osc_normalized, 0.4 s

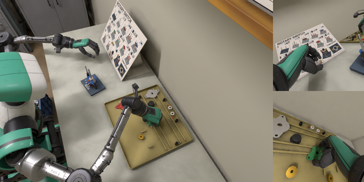R 686 -284 19, 0 0 -100, 90 -43 0, 33, tips 15 13 124, 15 78 126, 6 44 69, -10 40 61, -21 40 55. L 569 224 78, 50 -43 -75, -75 22 -63, 20, tips 15 -30 124, 21 -64 125, 4 -65 125, -12 -65 122, -27 -67 109. Base. Camera 432 -577 806, 27 51 -82, 89 -45 2

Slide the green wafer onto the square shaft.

[0.002, 0.006, 0.038, 0.000, 0.000, 0.000, 0.62, 0.000, 0.000, 0.000, 0.000, 0.000, 0.000, 0.000, 0.000, -0.018, 0.001, 0.005, -0.018, -0.007, 0.008, -0.015, 0.000, 0.000, 0.000, 0.000, 0.000, 0.000, 0.58, 0.000, 0.000, 0.000, 0.000, 0.000, 0.000, 0.000, 0.000, 0.000, 0.000, 0.000, 0.000, 0.000, 0.000, 0.000, 0.000, 0.000, 0.000]
